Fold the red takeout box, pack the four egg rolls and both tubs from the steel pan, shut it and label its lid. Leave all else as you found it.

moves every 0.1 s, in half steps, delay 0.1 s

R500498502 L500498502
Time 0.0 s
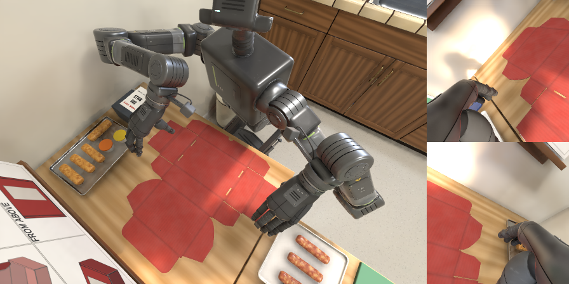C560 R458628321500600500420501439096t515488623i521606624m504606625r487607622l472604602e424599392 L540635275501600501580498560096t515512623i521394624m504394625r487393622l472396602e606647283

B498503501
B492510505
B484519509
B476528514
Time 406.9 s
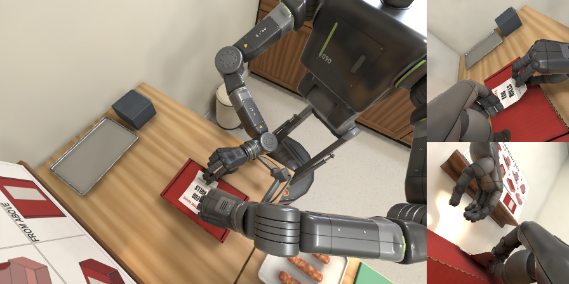C560 R498647297423548457459412476000t515542623i523551625m506553624r490543556l478541551e517620393 L506636274502600500586498449030t515476625i521431625m504431625r488430622l473428609e601601257

R501498504
L501498504
L478506524
L444520554
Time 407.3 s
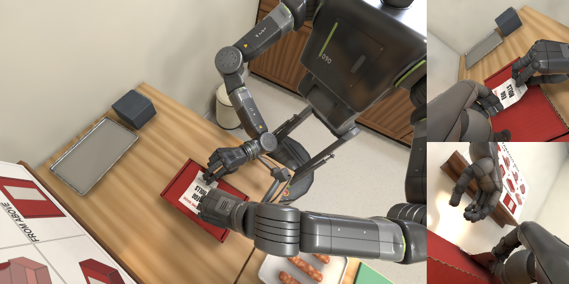C560 R498647297424547456459412477000t515542623i523551625m506553624r490543556l478541551e517620393 L506636274502600500586498449030t515476625i521431625m504431625r488430622l473428609e601601257

L425530572498500500500
L429536569e435508544
L453536547
L481534520
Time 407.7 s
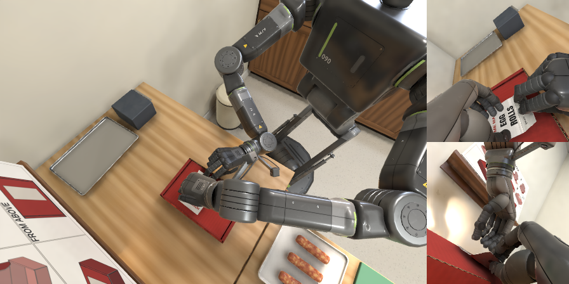C560 R498647297424547456459412477000t515542623i523551625m506553624r490543556l478541551e517620394 L492643287502600499586498449030t515476625i521430625m504431625r488430622l473428609e588602265

L499530504
L502528502
L500522502
L500518502
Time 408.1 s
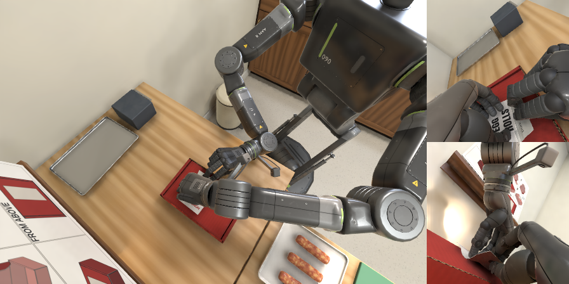C560 R498647297424547456459412477000t515541624i523550625m506553624r490543556l478541551e517620393 L490650288501600499586498449030t516476624i521430625m504431625r488430622l473428609e586606267

R501496504500500500500 L502516502
Ri498490496 L502516502
Lt498499500
hold
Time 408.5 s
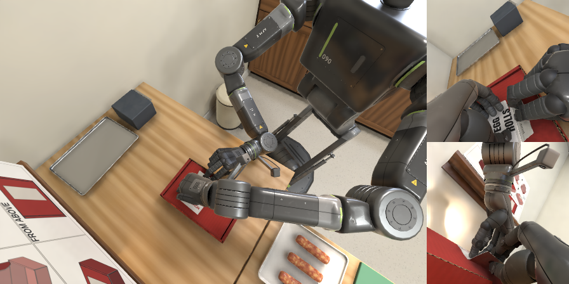C560 R498648297424548456459412476000t515541624i523549625m506553624r490543556l478541551e517620393 L490650288501600499586498449031t516477624i521430625m504431625r488430622l473428609e586606267

hold
Lt498498500
Lm500499501
Lt497498500
hold
Lt497497500
